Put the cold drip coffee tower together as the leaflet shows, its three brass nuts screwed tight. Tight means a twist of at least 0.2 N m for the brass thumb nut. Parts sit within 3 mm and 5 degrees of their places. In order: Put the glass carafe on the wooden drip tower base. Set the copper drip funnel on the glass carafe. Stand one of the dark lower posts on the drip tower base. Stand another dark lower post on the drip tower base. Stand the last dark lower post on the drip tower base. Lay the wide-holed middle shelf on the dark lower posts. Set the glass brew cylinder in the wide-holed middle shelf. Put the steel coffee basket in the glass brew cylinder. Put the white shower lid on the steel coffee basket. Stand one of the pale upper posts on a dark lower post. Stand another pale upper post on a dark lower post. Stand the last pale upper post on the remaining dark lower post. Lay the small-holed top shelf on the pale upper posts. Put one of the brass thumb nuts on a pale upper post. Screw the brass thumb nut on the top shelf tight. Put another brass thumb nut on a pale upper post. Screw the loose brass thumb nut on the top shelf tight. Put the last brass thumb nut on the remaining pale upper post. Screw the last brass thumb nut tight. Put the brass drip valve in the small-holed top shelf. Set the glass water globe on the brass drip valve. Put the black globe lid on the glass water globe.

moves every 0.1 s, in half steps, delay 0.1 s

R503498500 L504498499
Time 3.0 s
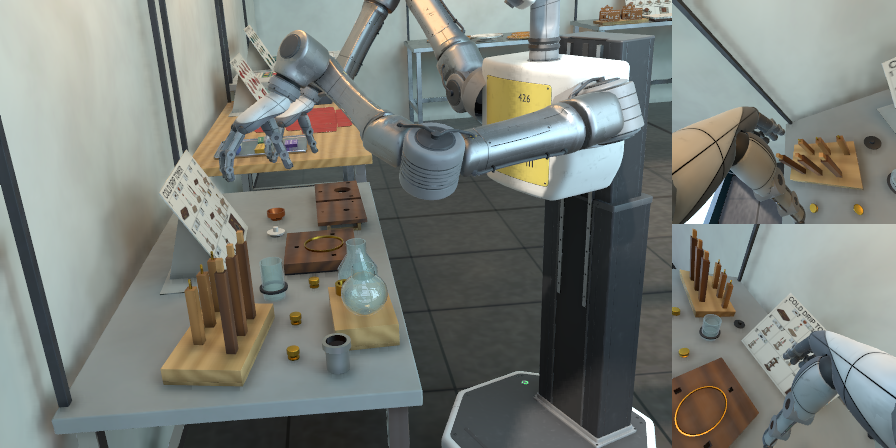C520 R466610689500600500409500459104t509490633i525612635m507613635r489613631e549504731 L457586571500600500591500541104t509510633i525388635m507387635r489387631e537576526

hold
Rr500489501
Rr499455493
Ri501500500r499437468
Rr500446443
Rr501475449
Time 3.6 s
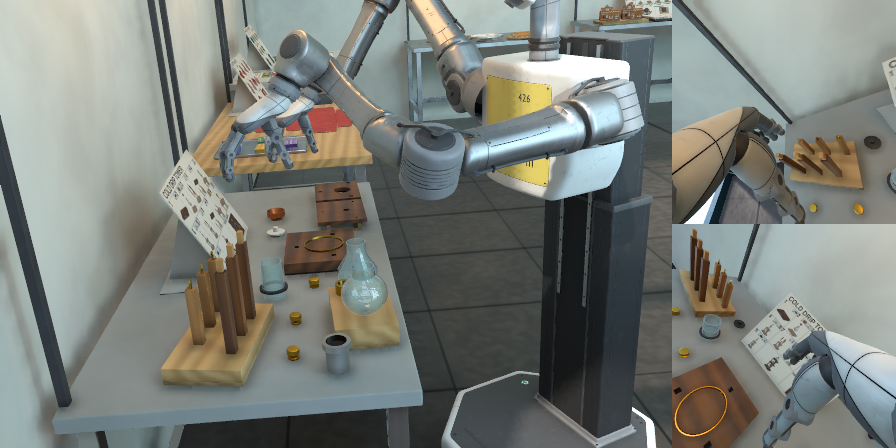C520 R466610689500600500409500459104t509490633i525612635m507613635r488568623e549504731 L457586571500600500591500541104t509510633i525388635m507387635r489387631e537576525

Rr501495472
hold
hold
L512496486500502500500e508490482
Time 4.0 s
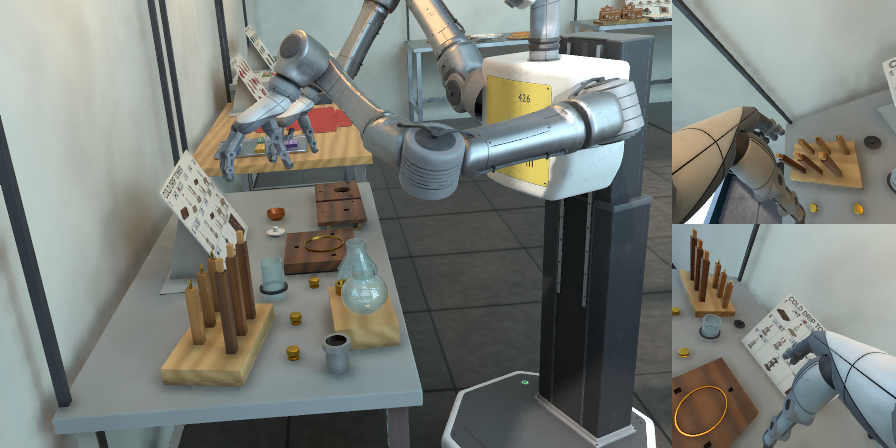C520 R466610689500600500409500459104t509490633i526612635m507613635r489543572e549504731 L457586571500600500591500541104t509510633i525388635m507387635r489387631e537576525

L528492465500504500500e524480450
L544488442501506501500e537476426
L557488427501508501500e549482415
L569488416500508500500e562484408
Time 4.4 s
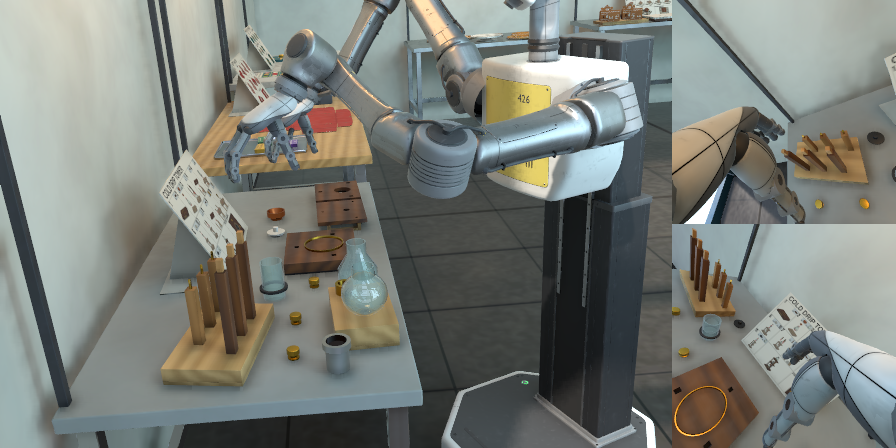C520 R466610689500600500409500459104t509490633i526612635m507613635r489543572e549504731 L461585564500600500592501538104t509510633i525388635m507387635r489387631e542573516

L575488410501508499500e578476402
L579486409501510499500e585484409
L585488409500510497500e586498416
L587488409500510497500
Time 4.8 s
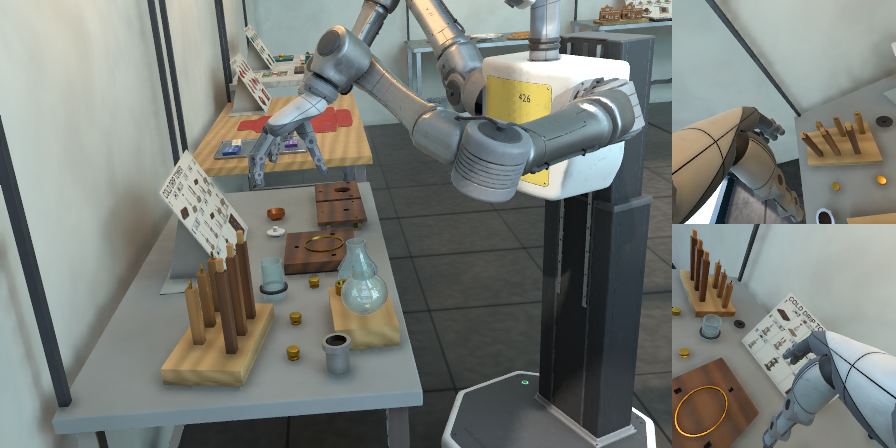C520 R466610689500600500409500459104t509490633i526612635m507613635r489543572e549505731 L476583546499600500595501532104t509510633i525388635m507387635r489387631e558569495

L590490415501510499500
L596494421501512499500
L600496425500512497500
L604500429500512497500
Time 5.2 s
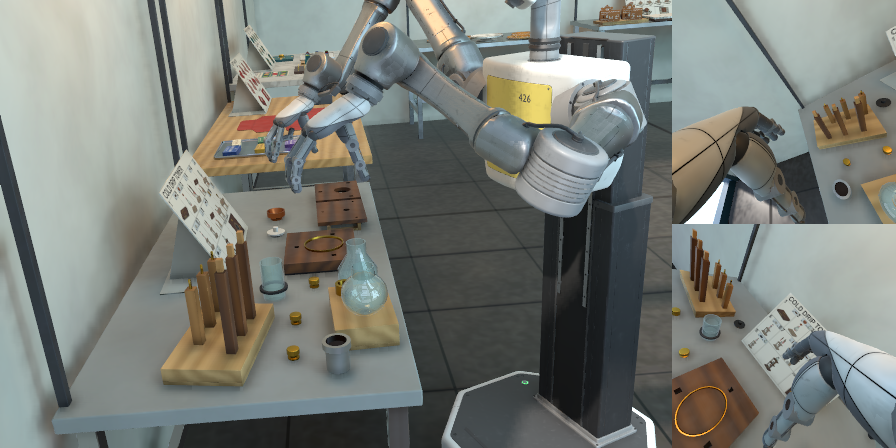C520 R466610689500600500409500459104t509490633i526612635m507613635r489543572e549505731 L495582528499600500597501525104t509510633i525388635m507387635r489387631e580571479

L605504434500514497500
L605510434501512499500
L605514434501512499500e642502476
L602518431499510499500e647496487
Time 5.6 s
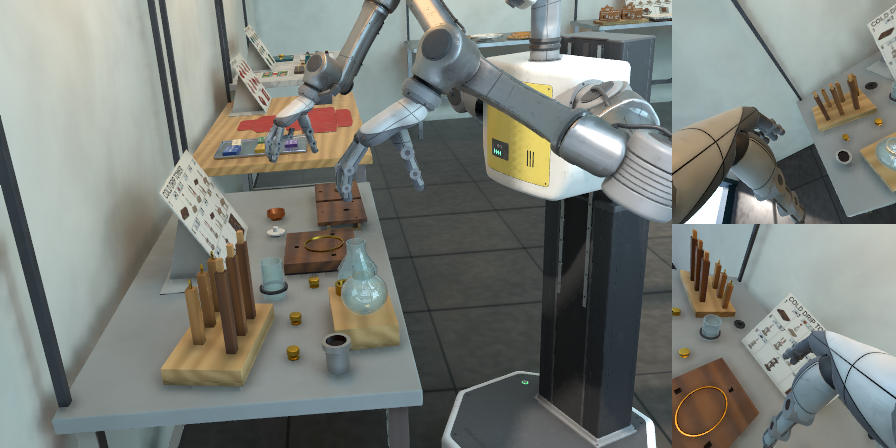C520 R466610689500600500409500459104t509490633i526612635m507613635r489543572e549505731 L517583513499600500599501516104t509510633i525388635m506387635r489387631e608571469

R503498500 L598520426500508497500
L588518430501508499500
L574516441
L562516449499504499500e596462525
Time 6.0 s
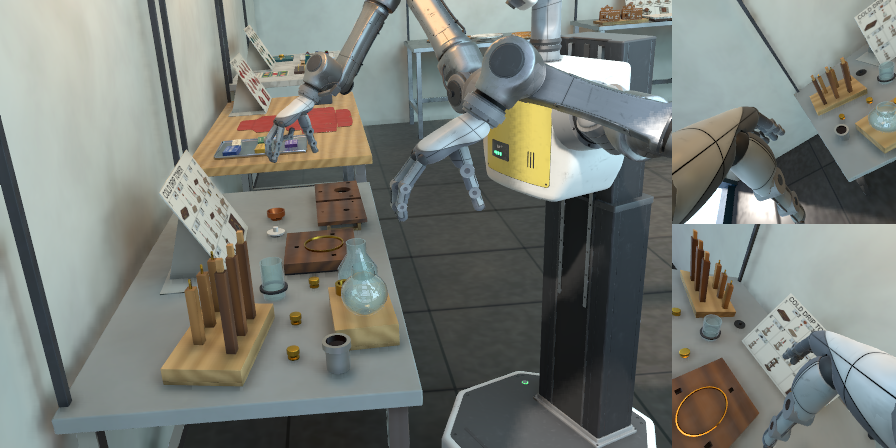C520 R466610689500600500409500459104t509490633i526612635m507613635r489543572e549505731 L537587498499600500600501508104t509510633i525388635m506387635r489387631e642566469

L561518448499504499500e566520517
L568522438500504497500e553578510
L577526427501504499500
L581528423499504499500
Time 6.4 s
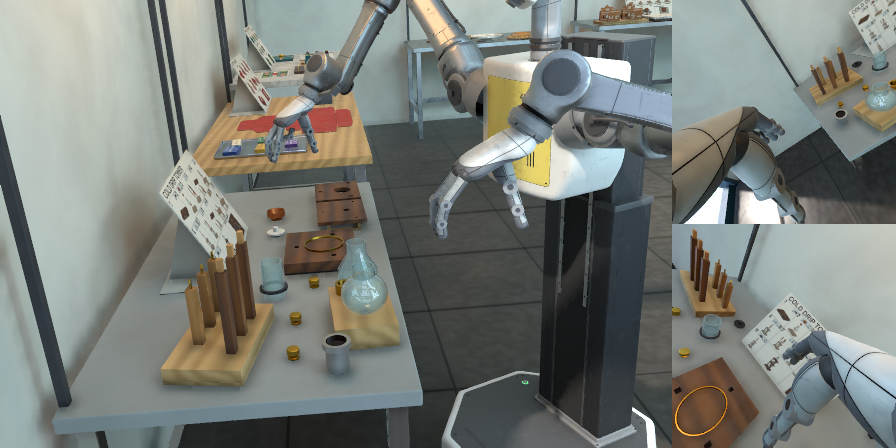C520 R466610689500600500409500459104t509490633i526612635m507613635r489543572e549505731 L551591486499600500600501505104t509510633i525388635m506387635r489387631e659570473

L581530423497504497500
L571526433
L558524445500502497500
L544524459
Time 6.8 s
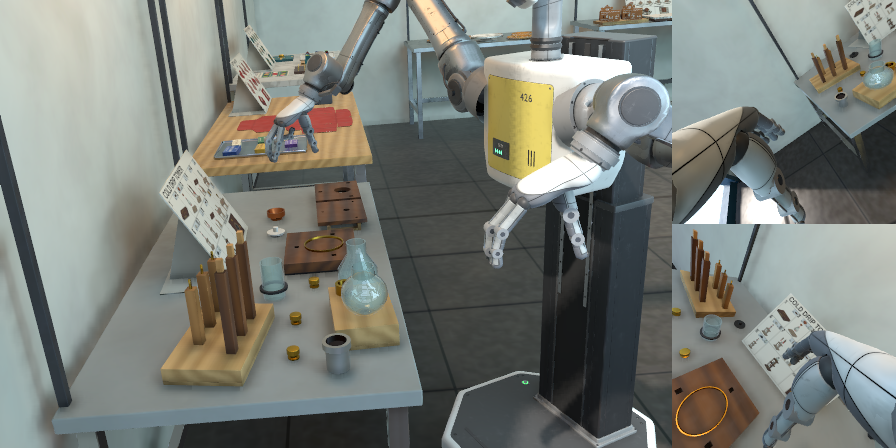C520 R466610689500600500409500459104t509490633i526612635m507613635r489543572e549505731 L567597469498600500600502502104t509510633i525388635m506387635r489387631e670588478

L531520471
L515510486
hold
hold
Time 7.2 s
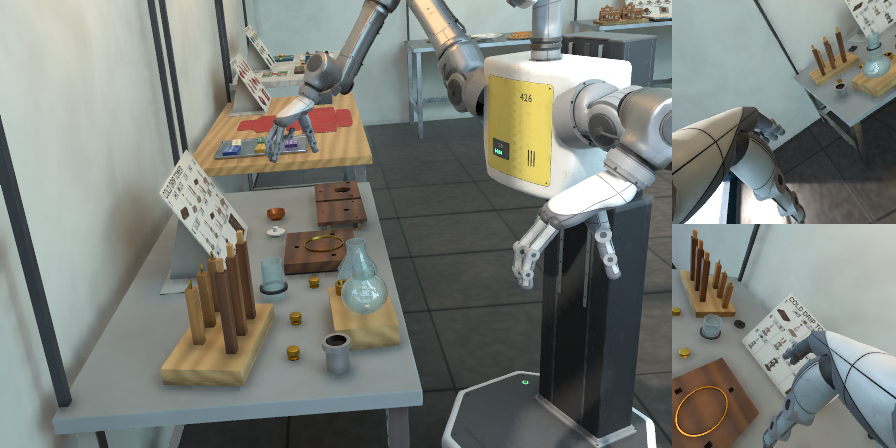C520 R466610689500600500409500459104t509490633i526612635m507613635r489543572e549505731 L574601463499600500600501502104t509510633i525388635m506387635r489387631e673594481

hold
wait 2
L503498503
hold
hold
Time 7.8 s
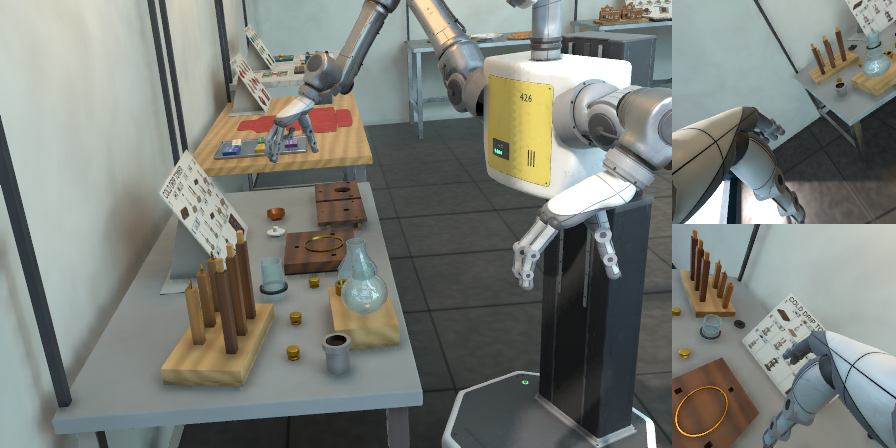C520 R466610689500600500409500459104t509490633i526612635m507613635r489543572e549505731 L574601463500600500600500502104t509510633i525388635m506387635r489387631e673593480

hold
R501498501
R496498501500500503500
R487496501498498507500
R477496502497498511500
R470498503500498514500e496542542 L503496503
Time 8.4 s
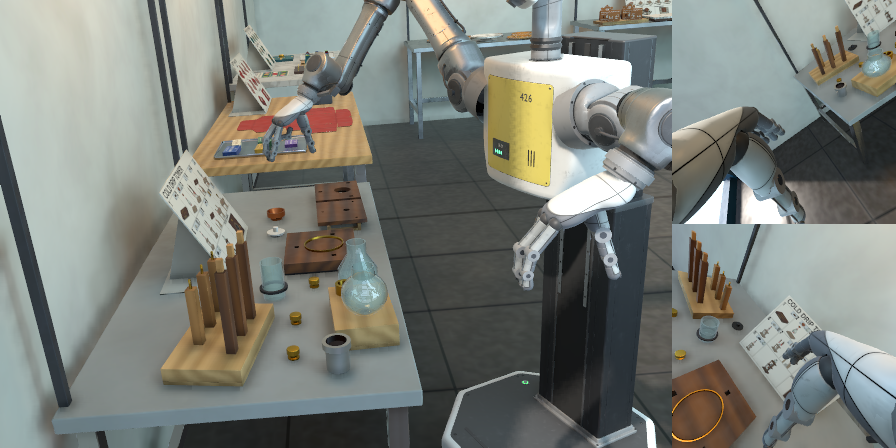C520 R464610688497600499409497459104t509490633i526612635m507613635r489543572e548506733 L574601463500600500600500502104t509510633i525388635m506387635r489387631e673593480

R467500503501496516500e494554549
R469506502502496514500e490566553 L501498501
R468514498504494513500e484580556
R475524491507492507500e477592555
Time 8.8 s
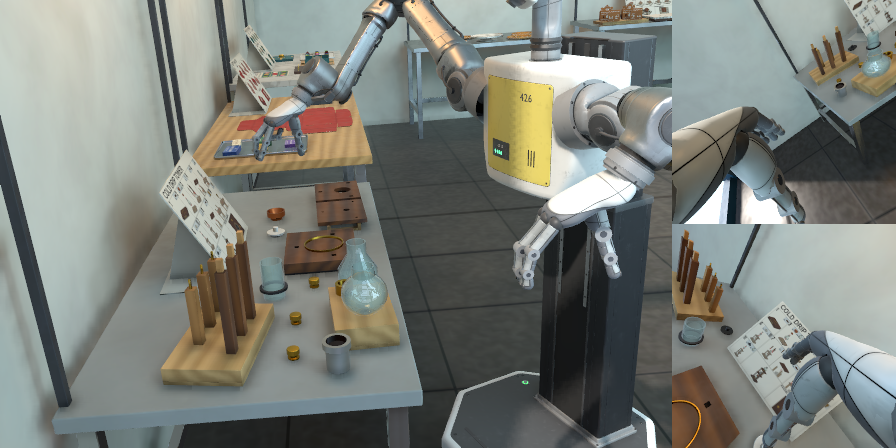C520 R456610689487599500411488456104t509490633i526612635m507613635r489543572e547516742 L574601463500600500600500502104t509510633i525388635m506387635r489387631e673593480

R482534481508488500500e469602549
R492544466510480496500e458612540
R509552448513470490500e451614527
R526554429513460485500e442618511
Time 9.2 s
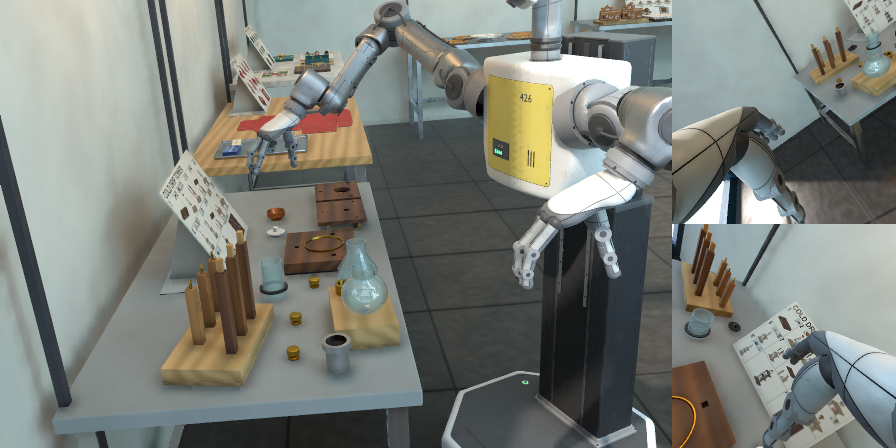C520 R453619684488599505417492445104t509490633i526612635m507613635r489543572e541537753 L574601463500600500600500502104t509510633i525388635m506387635r489387631e673593480

R541552409512448481500
R557546397510436479500
R573534385509424480500e426606465
R584520382505416482500e425600450 Le499496499
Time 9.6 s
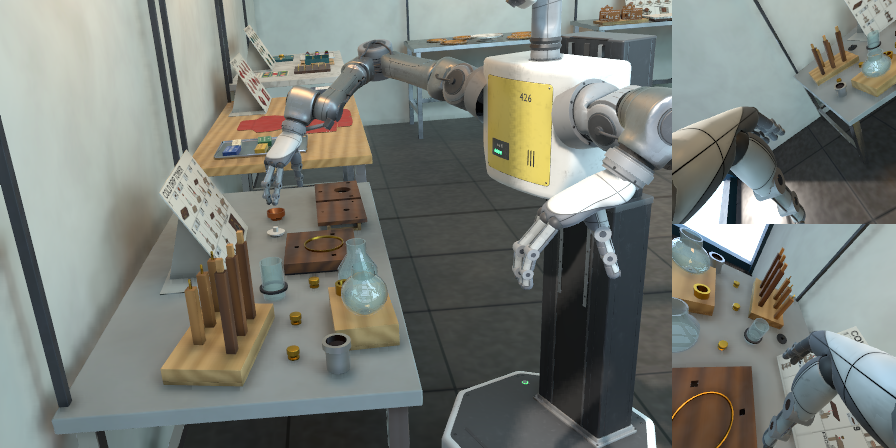C520 R463630663499599511447508416104t509490633i526612635m506613635r489543572e527562752 L574601463500600500600500502104t509510633i525388635m506387635r489387631e673593480

R592506385499412484500e428588441
R595494394496408487500e428574430
R592484408493410493500e434560425
R587478420490416493500e441546426
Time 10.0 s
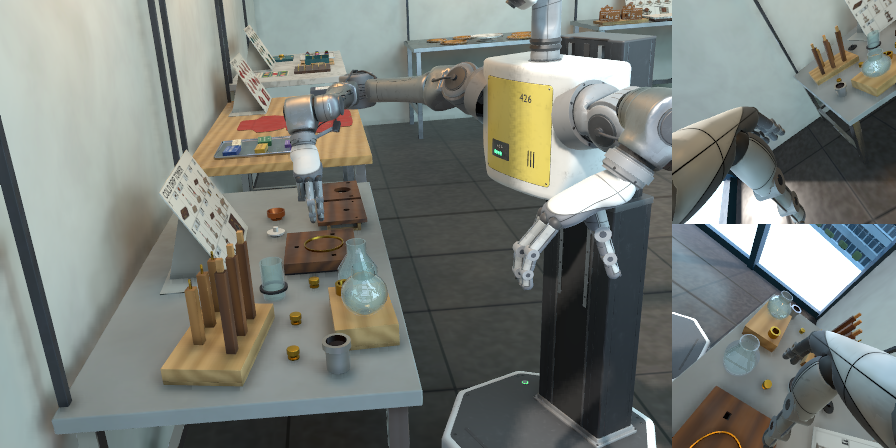C520 R482631639501599511512511401104t509490633i526612635m506613635r489543572e512581740 L574601463500600500600500502104t509510633i525388635m506387635r489387631e673593480

R578476437489424494500e451540431
R568476452487434495500
R553480466489448497500
R537484478492462497500
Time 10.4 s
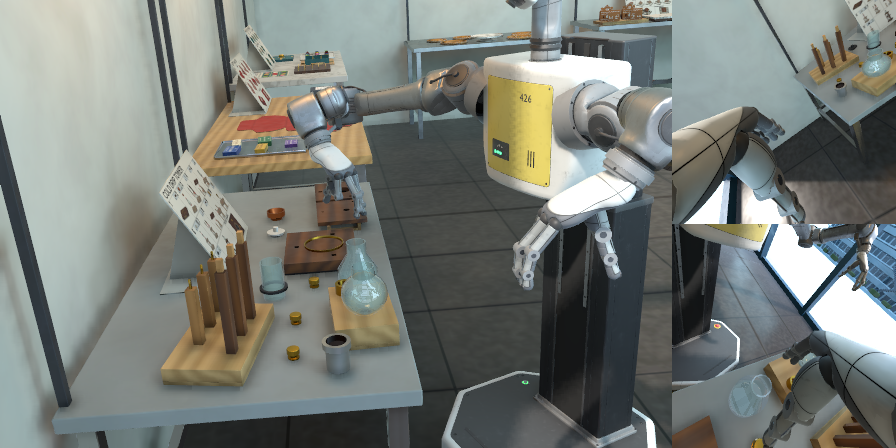C520 R498627625499600503562503422104t509490633i526612635m506613635r489543572e501589726 L574601463500600500600500502104t509510633i525388635m506387635r489387631e673593480

R523490489496478498500
R509496497499492499500
hold
hold
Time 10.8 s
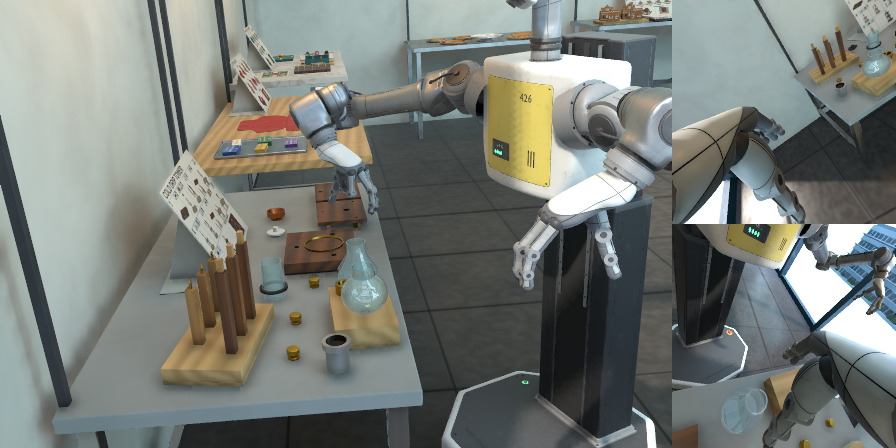C520 R502625623500600500573500432104t509490633i526612635m506613635r489543572e498591721 L574601463500600500600500502104t509510633i525388635m506387635r489387631e673593480

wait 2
R503498503
R501498504
R501498504
hold
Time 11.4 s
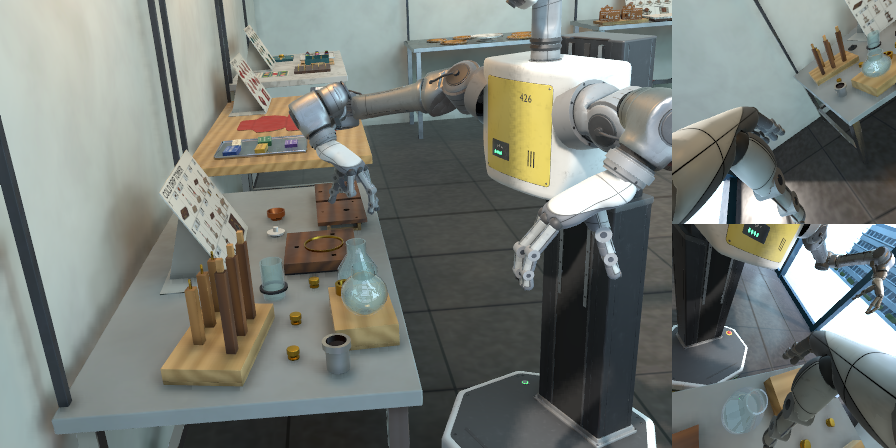C520 R502625623500600500572500431104t509490633i526612635m506613635r489543572e498591721 L574601463500600500600500502104t509510633i525388635m506387635r489387631e673593481

hold
R501520501t500503501i500498501m500499500
R501542501t501506501i500495501m500495500
R501552504t501509501i500492501m500492500
R501550504499498501500t502510500i500492499m500490500
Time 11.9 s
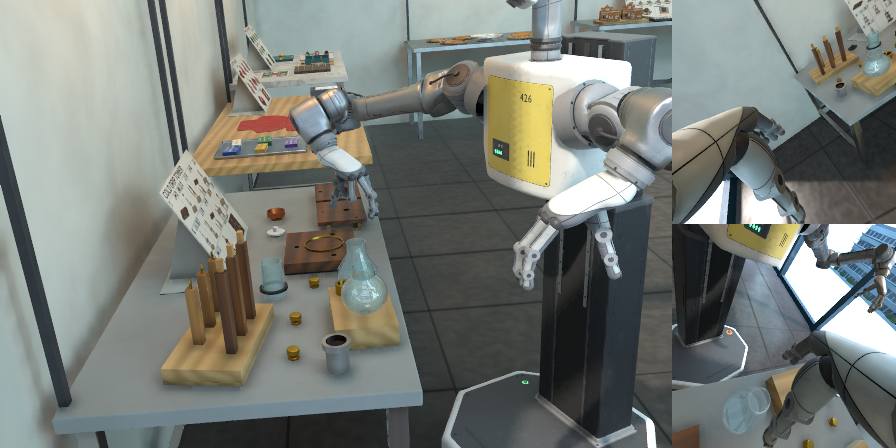C520 R502630623500600500572500431101t509493634i526609636m506611635r489543572e499593721 L574601463500600500600500502104t509510633i525388635m506387635r489387631e673593480

R501542501t502509500m500490500
R503534500t501509500i500498498m500489500
R501518501t501504500i500497499m500495500
Rt501503500i500495500m500495500
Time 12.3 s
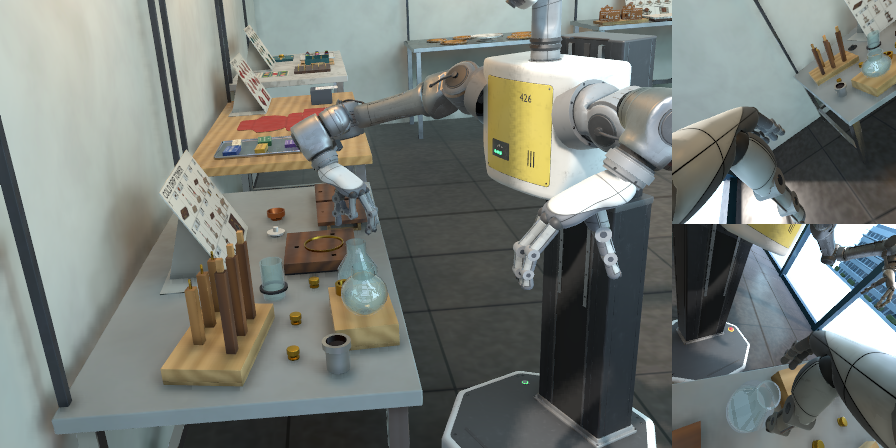C520 R502639623500600500573500432078t511505634i526600635m506598635r489543572e501599722 L574601463500600500600500502104t509510633i525388635m506387635r489387631e673593480

Rt500503500m500496500
Ri500495500
Rt500503500i500498500
Rt501515499i500492500m500493499r500501497
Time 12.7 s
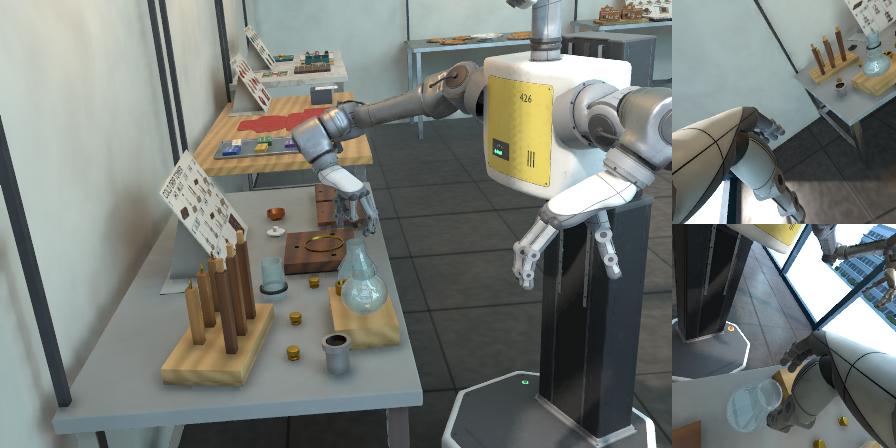C520 R502640623500600500573500432069t512509634i526595635m506592635r489543572e501599722 L574601463500600500600500502104t509510633i525388635m506387635r489387631e673593480

R501506501t500501500i500498500m501500500r501500500
R501526501
R500540500500502500500t499493500r500500501
R500542500m500501500
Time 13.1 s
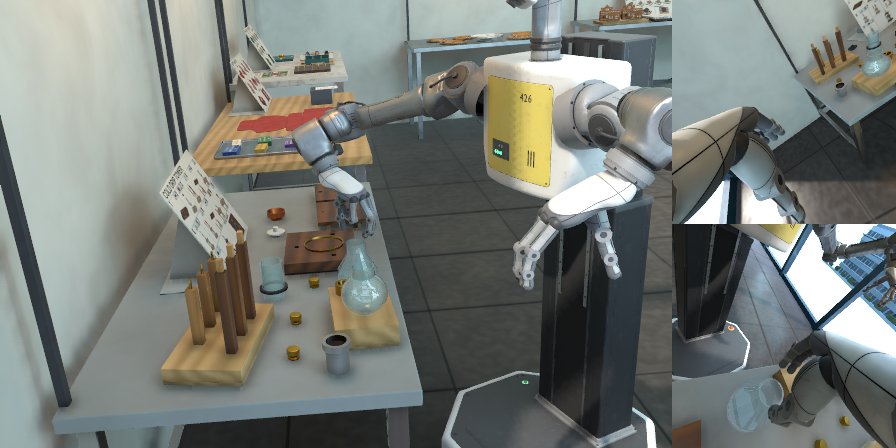C520 R502642623500600500573500432061t512513634i526591635m507591635r490543571e502600722 L574601463500600500600500502104t509510633i525388635m506387635r489387631e673593480

R501536501
R503528503
R500516503
R500508503
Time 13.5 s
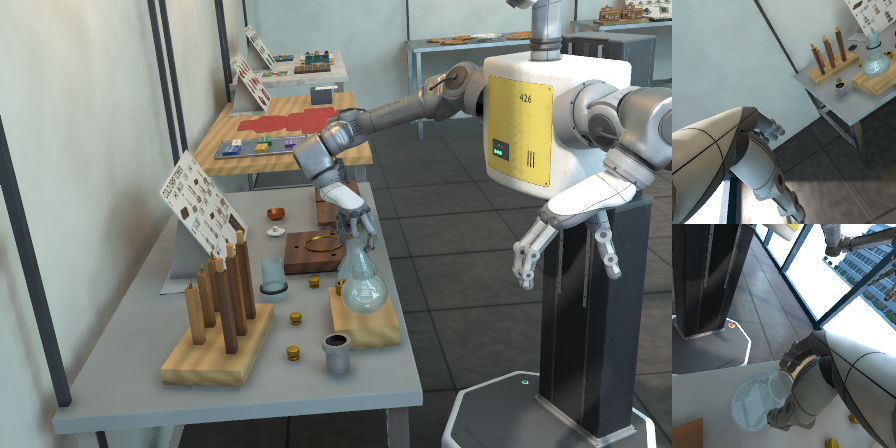C520 R502651623500600500572500431065t512510634i526591635m507592635r489544571e503605722 L574601463500600500600500502104t509510633i525388635m506387635r489387631e673593480

hold
hold
hold
R501500501t500503500i500497500m500497500
R501504501t501505500i500495500m500495500
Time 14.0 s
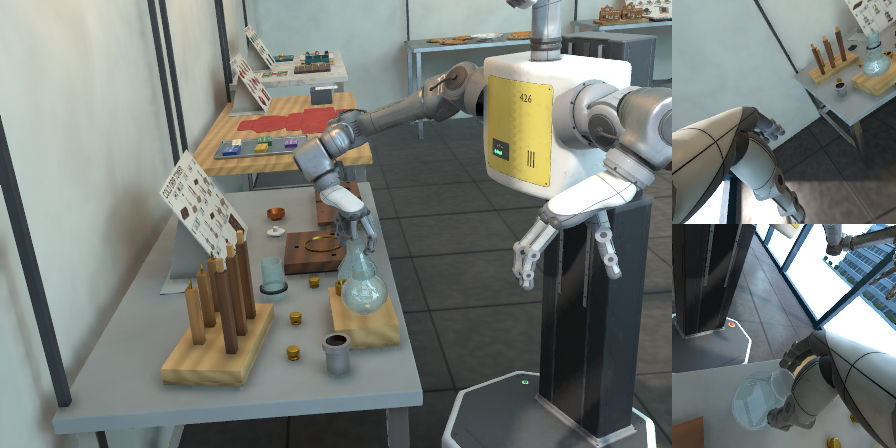C520 R502652623500600500572500431065t512510634i526591635m507592635r489544571e504605722 L574601463500600500600500502104t509510633i525388635m506387635r489387631e673593480

Ri500495500m500495500
Rt501504500i500495500m500495500
Rt501504500i500495500m500495500
Rt501504500i500495500m500495500
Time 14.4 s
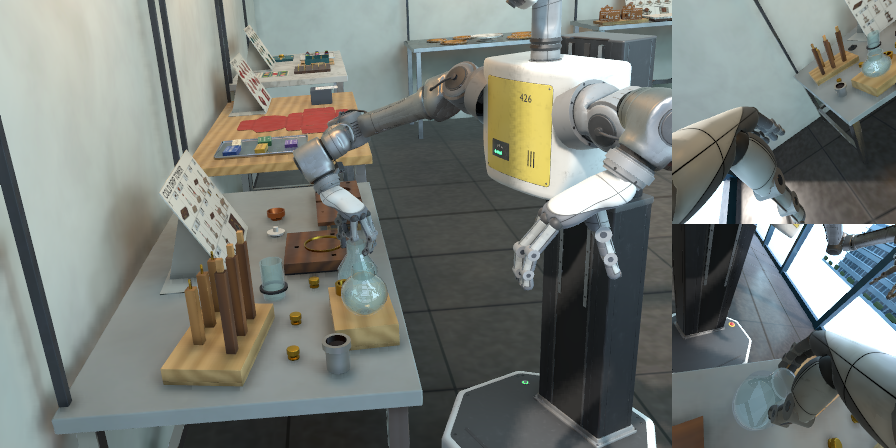C520 R502652623500600500572500431054t513516634i526585635m507585635r489544571e504606722 L574601463500600500600500502104t509510633i525388635m506387635r489387631e673593480

Rt501504500i500495500m500495500
Rt501504500i500495500m500495500
Rt501504500i500495500m500495500
Rt500499500i500498500m500499500
Rt501510499i499495499m500496499r500500499
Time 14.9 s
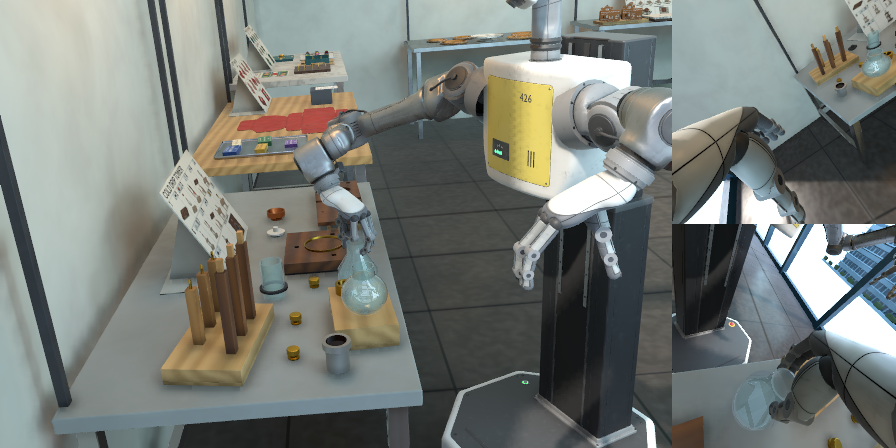C520 R502652623500600500572500431044t513519634i526579636m507579636r489544571e504606722 L574601463500600500600500502104t509510633i525388635m506387635r489387631e673593480

Rt502521496i499491498m499491497r500500497
R500496503t503530492i499487496m499487495
R501490501t502528493i499487497r500500497
R501480501t502529492i498485496m500485495r500500497
R501472501t502528493i498485497r500500497
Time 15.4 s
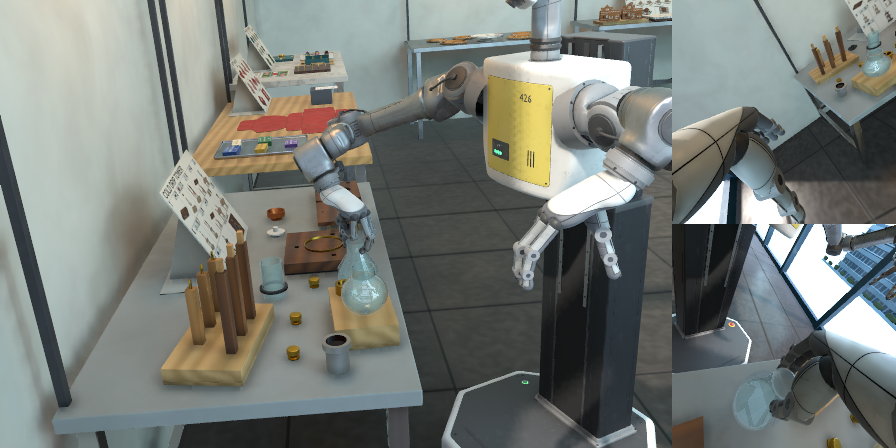C520 R502651623500600500572500431040t514522634i526578635m506578635r489544568e504605722 L574601463500600500600500502104t509510633i525388635m506387635r489387631e673593480

R501464501t502529492r500501497
R501458501t502529492r500501497
R500462503t502529492m499486496r500501497
R501470501t502529492r500501497
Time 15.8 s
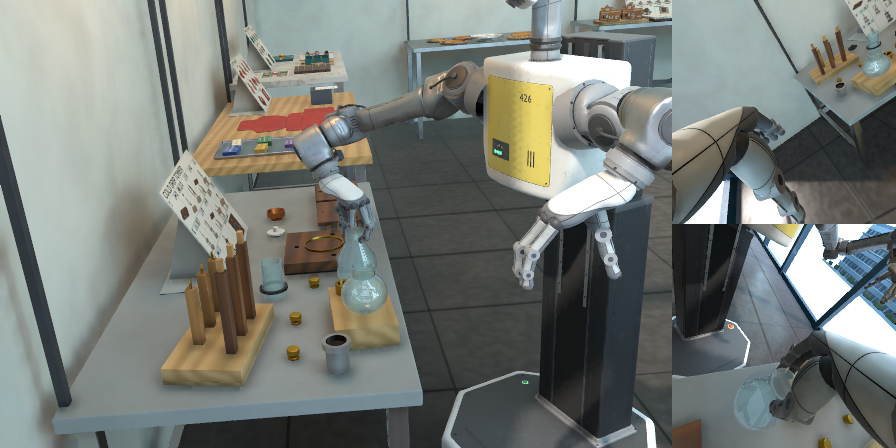C520 R502644623500600500572500431040t514522634i526577635m507578635r489545564e502602722 L574601463500600500600500502104t509510633i525388635m506387635r489387631e673593480

R501482501t502529492
Rt502529492r500501498
Rt502529492r500501499
Rt502529492
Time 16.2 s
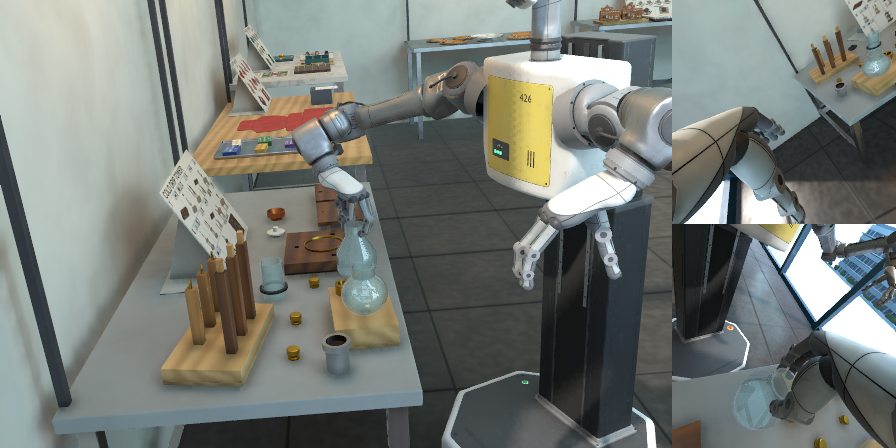C520 R502641623500600500572500431040t514522634i526577635m506578635r489546561e501600722 L574601463500600500600500502104t509510633i525388635m506387635r489387631e673593480

R500498506t502529492
R492490524500508500500t502529492
R480482546500518500500t502529492
R474478569500524500500t502529492
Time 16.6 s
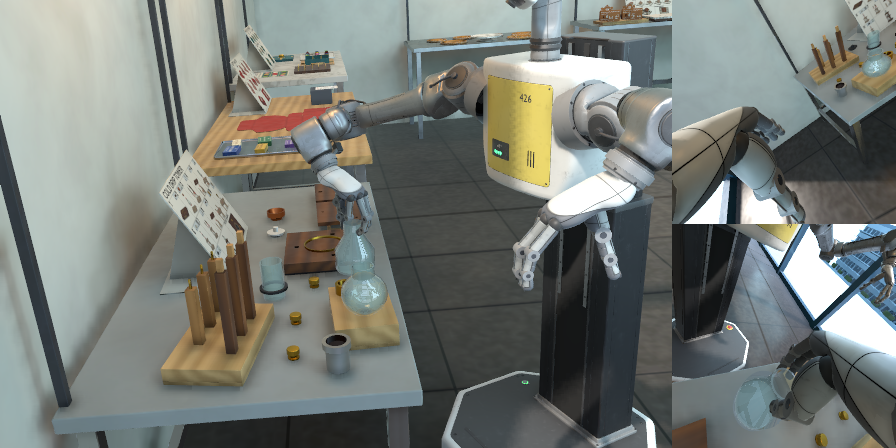C520 R501640626500600500569500428040t514522634i526577635m506578635r489546560e502599724 L574601462500600500600500502104t509510633i525388635m506387635r489387631e673593481

R469478584499526499500t502529492
R465478597500528500500t502529492
R463478606500528500500t501529492
R463480609501526499500t501529492
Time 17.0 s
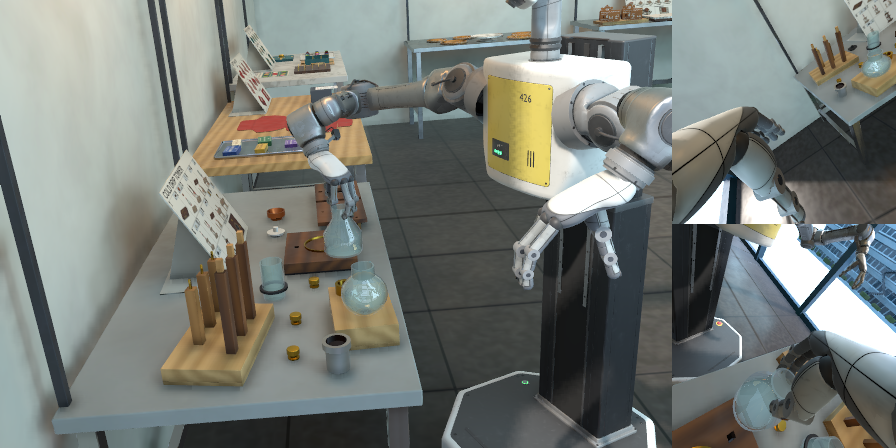C520 R494636645500600500554500416040t514522634i526577635m506578635r489546560e513588740 L574601463500600500600500502104t509510633i525388635m506387635r489387631e673593481

R462484605501526499500t501529492
R462492594503526500500t501529492e554424540
R465498580503524500500t501529492e539436524
R471506560501518499500t501529492e522464512
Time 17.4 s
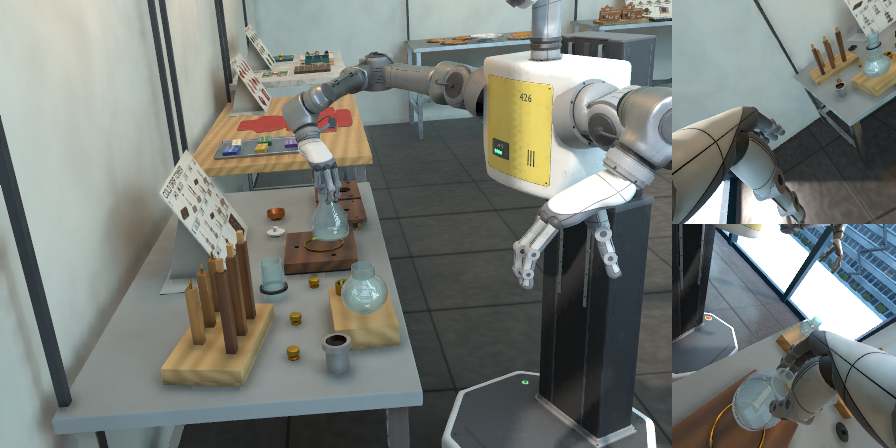C520 R485633666501600500536500407040t514522634i526577635m506578635r489546560e527570753 L574601463500600500600500502104t509510633i525388635m506387635r489387631e673593481

R475516540500512500500t501529492e510486505
R485526522501506501500t501529492e501508501
R497530508t501529492
R501518501t501529492
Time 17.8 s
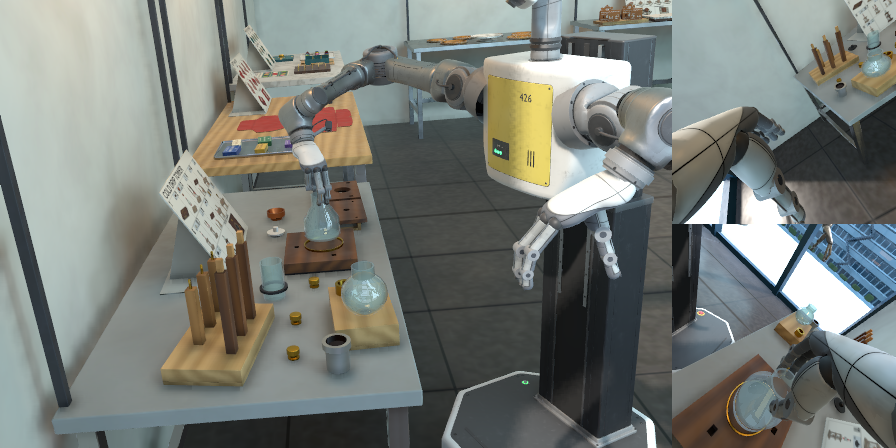C520 R481638673501600500529500404040t514522634i526577635m506578635r489546560e531566755 L574601463500600500600500502104t509510633i525388635m506387635r489387631e673593480

Rt501529492
Rt501529492
Rt501529492
R503496500t501529492
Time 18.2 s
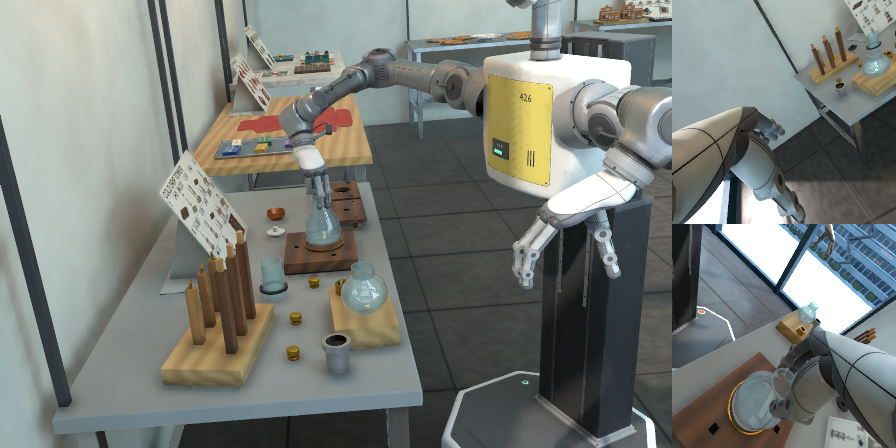C520 R481640673501600500529500404040t514522634i526577635m506578635r489546560e530568755 L574601463500600500600500502104t509510633i525388635m506387635r489387631e673593480

Rt501529492
R503496500t500529492
R504496499t500529492
Rt500529492
Rt500529492
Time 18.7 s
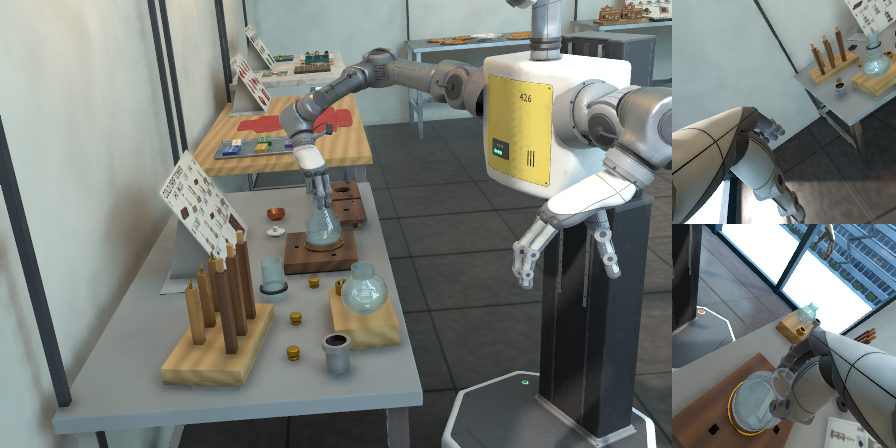C520 R481640673501600500529500404040t514522634i526577635m506578635r489546560e531568755 L574601463500600500600500502104t509510633i525388635m506387635r489387631e673593480

Rt500529492
Rt500529492m500486495
R500502500t500529492
R499510501t500529492
R499514501t500529492
